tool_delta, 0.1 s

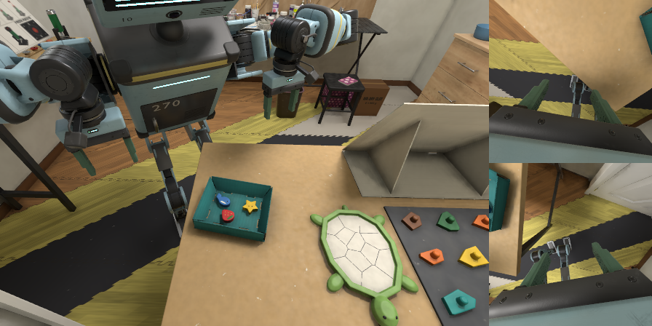R -295 371 369, 0 100 1, -87 0 -49, 80. L 114 369 599, 1 100 1, -87 1 -49, 80. Base. Camera 1300, 1 70 71, 100 -2 0

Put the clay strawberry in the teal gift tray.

done
